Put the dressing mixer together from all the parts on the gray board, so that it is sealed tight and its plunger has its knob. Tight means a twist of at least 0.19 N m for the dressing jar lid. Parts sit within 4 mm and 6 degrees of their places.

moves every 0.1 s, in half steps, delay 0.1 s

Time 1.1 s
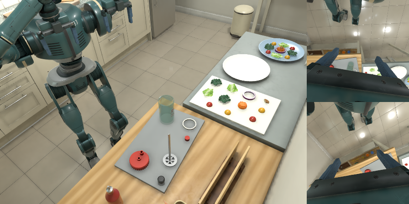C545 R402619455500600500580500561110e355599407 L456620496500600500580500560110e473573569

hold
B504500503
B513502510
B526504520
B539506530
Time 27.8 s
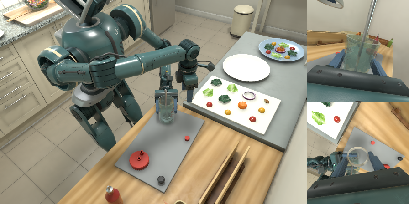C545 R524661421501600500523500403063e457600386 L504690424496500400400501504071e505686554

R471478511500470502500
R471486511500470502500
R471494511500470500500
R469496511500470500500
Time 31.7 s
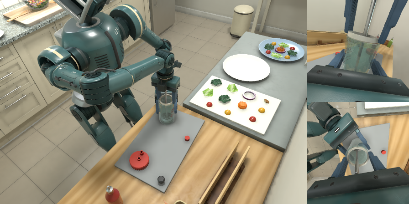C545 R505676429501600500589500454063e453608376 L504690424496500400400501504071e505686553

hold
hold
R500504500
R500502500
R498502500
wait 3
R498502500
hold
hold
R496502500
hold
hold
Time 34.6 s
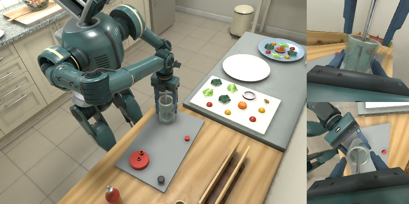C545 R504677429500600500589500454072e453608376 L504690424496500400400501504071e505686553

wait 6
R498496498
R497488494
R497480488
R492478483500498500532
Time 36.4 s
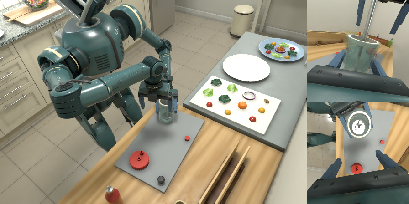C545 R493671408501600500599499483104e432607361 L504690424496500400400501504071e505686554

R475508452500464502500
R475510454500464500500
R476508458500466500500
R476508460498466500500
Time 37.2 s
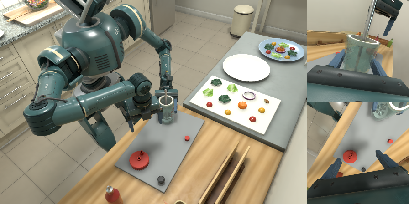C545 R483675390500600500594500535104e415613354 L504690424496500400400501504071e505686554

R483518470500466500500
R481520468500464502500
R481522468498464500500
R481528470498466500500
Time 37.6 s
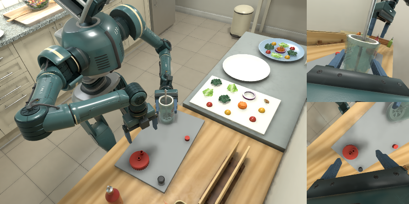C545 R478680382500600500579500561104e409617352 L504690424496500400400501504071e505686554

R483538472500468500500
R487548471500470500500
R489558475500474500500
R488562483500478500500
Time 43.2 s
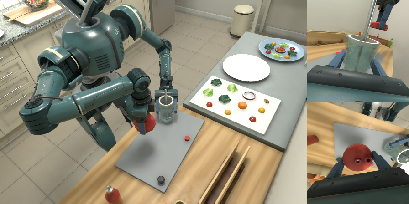C545 R484665392500600499510501599081e419610356 L504690424496500400400501504071e505686554

R527472549502474500500e544478520
R529476547502474500500e544478522
R531478547500474500500
R531480551500474500500
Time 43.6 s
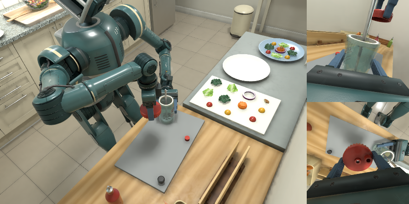C545 R490660403500600500491500600081e428606360 L504690424496500400400501504071e505686553

R530482555500472498500
R530486559500474498500
R532490561500474500500
R532496557500474500500
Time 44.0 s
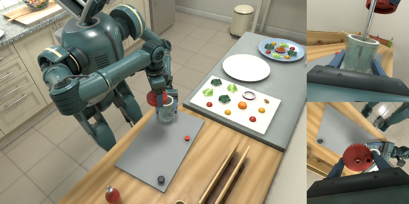C545 R498656417500600499468501595081e440604367 L504690424496500400400501504071e504686554

R529504551502476500500e544496534
R525508544502480500500
R520510540500484498500
R516508535500486498500
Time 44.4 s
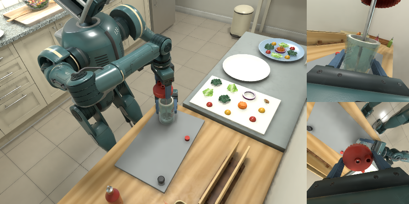C545 R503658425500600500457500590081e448604373 L504690424496500400400501504071e505686554

R511506527500490500500
R510504517500494500500
R507502507500496500500
R502500504
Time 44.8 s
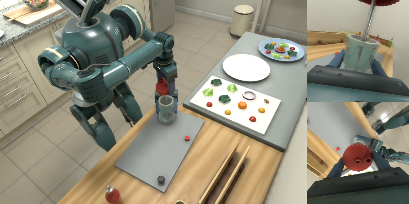C545 R505659430500600500451501587081e451605376 L504690424496500400400501504071e505686553

hold
hold
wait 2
R498504498
R496508498
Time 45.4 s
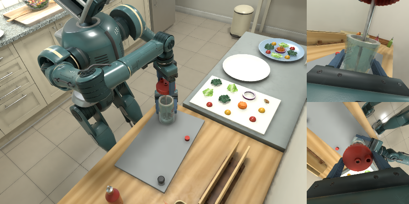C545 R504659430500600500451501587081e451605376 L504690424496500400400501504071e505686554

R496512500
R498516500
R500518500
R500518500
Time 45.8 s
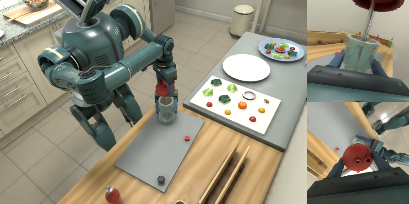C545 R504662430500600500451501587081e451606376 L504690424496500400400501504071e505686554

R500516500
R500512500
R500510500
R500508500
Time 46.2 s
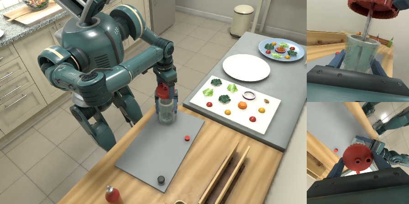C545 R504665430500600500451501587081e452608375 L504690424496500400400501504071e505686554

R500508500
R498508500
R498508500
R500508498
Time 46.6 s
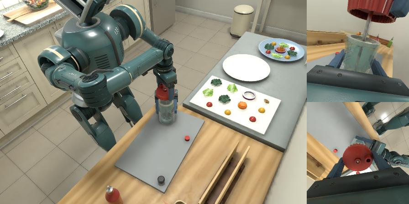C545 R504667430500600500451501587081e452609375 L504690424496500400400501504071e505686554

R500506498
R498504498
R498502498
hold
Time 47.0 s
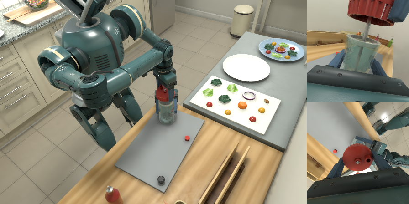C545 R504668429500600500451501587081e452609375 L504690424496500400400501504071e505686554

hold
R502508502
R502514502
R502520502
R500524502
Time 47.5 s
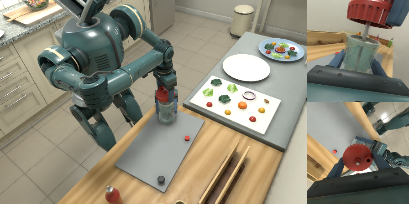C545 R504670430500600500451501587081e452611375 L504690424496500400400501504071e505686554

R498524502
R498522500
R500518500
R502514500
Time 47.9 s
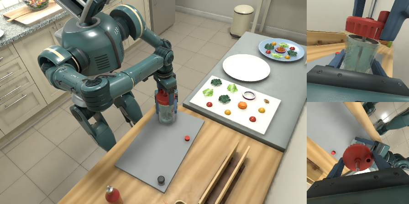C545 R504676430500600500451500587081e453613375 L504690424496500400400501504071e505686554

R502510500
R500508500
R500508500
R500510500
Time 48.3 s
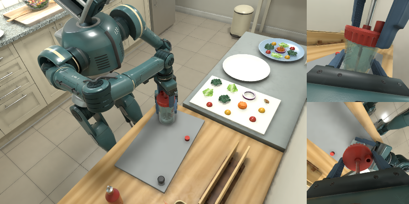C545 R504677430501600500451501587081e453614375 L504690424496500400400501504071e505686554

R500510500
R498510500
R498512500e502496504
R498514500e502502502
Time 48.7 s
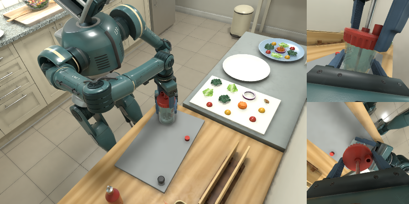C545 R504678430501600500451501587081e453614375 L504690424496500400400501504071e505686553

R498516500e500506498
R498518500
hold
hold
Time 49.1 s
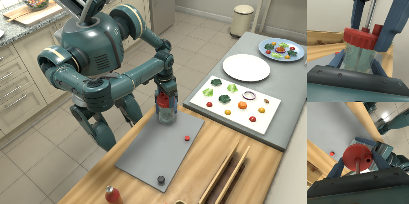C545 R504678430501600499451501587081e453614375 L504690424496500400400501504071e505686553

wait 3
R498512500500504502500
R498508500502512502500
R498506500502524502500
R498506502500534502500
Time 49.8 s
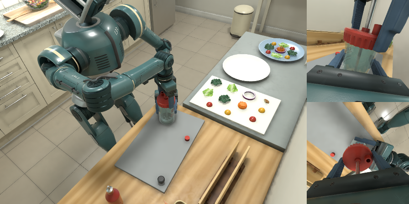C545 R504678430501600499460501591081e453613375 L504690424496500400400501504071e505686553

R500506502502536502500
R500506502502538502500
R500506502502538502500
R500506502502538502500
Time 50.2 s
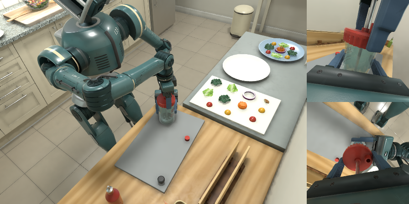C545 R504678430501600499486501599081e453613375 L504690424496500400400501504071e505686554

R500506500502538502500
R498506500502538500500
R498506500502538500500
R498508500502538502500e498494500
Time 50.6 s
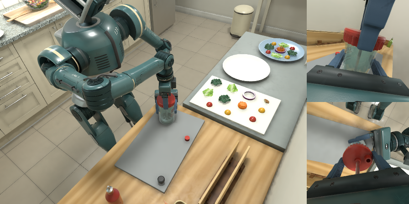C545 R504678430501600499513501599081e453612375 L504690424496500400400501504071e505686553

R498506500502538502500
R498506500502540500500
R498506500502538500500
R498506500502538500500
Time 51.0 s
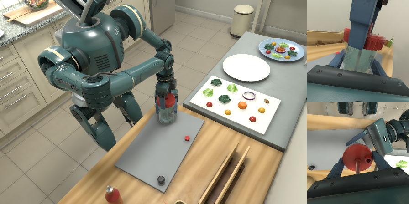C545 R504678429501600499540500591081e453611376 L504690424496500400400501504071e505686554

R498506502502538502500
R498506502502538502500
R498506500502538500500
R498506500502540500500
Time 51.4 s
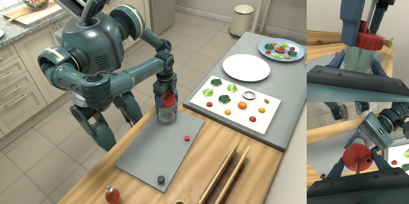C545 R504679429500600499564500577081e453610376 L504690424496500400400501504071e505686554

R500506500502540500500
R500506500500538500500
R500506500500538500500
R500504500502538500500
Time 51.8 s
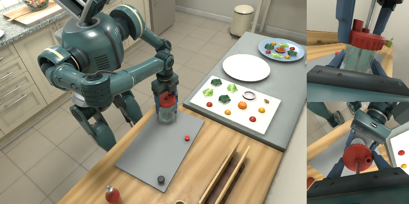C545 R504679429500600499583500556081e453609376 L504690424496500400400501504071e505686554

R500504500502538500500e500492502
R498506500502538500500
R498506500500538500500
R498506500500538500500
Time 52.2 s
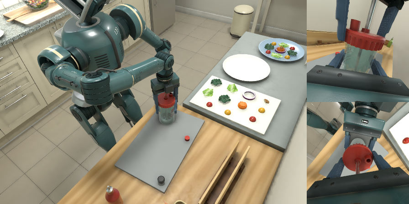C545 R504679429500600500595500531081e453608377 L504690424496500400400501504071e504686554

R498506500502538500500
R498506500502538500500
R498506500500540500500
R498506502500538500500
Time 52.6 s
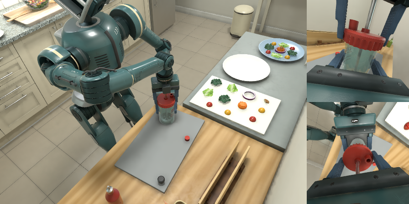C545 R504679429500600500600500504081e453607377 L504690424496500400400501504071e504686554

R500506502500538500500
R500506502502538500500
R500506502502538500500e498490504
R500506500500538500500
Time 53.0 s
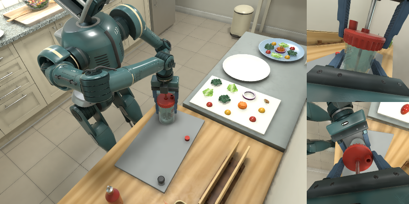C545 R504679429500600500597500476081e453605377 L504690424496500400400501504071e505686554

R500506502500538500500
R500506502500538500500
R500506502500538500500
R500504502500540500500
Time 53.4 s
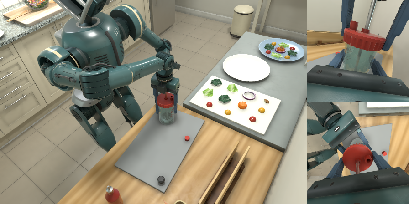C545 R504679429500600500587500450081e453604378 L504690424496500400400501504071e505686554

R500506502500538500500
R498506502502538500500
R498506502502538500500
R498506502500538500500
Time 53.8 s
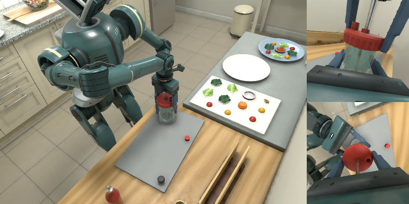C545 R504679429500600500567500426081e453603379 L504690424496500400400501504071e505686554

R498506502500538500500
R500506500500540500500
R500506500500538500500
R500506500500538500500
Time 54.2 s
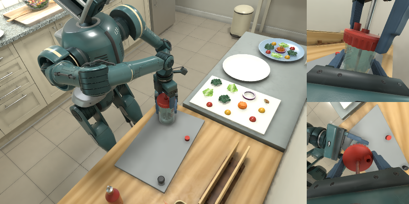C545 R504679429500600500547500412081e453601379 L504690424496500400400501504071e505686554

R500506500500538500500
R500506500500538500500
R500506500500532500500e501490506
R500506500500526500500
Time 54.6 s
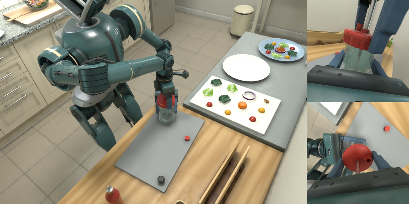C545 R504679429500600500523500403081e453600380 L504690424496500400400501504071e505686554

hold
R500506500500506500500
hold
hold
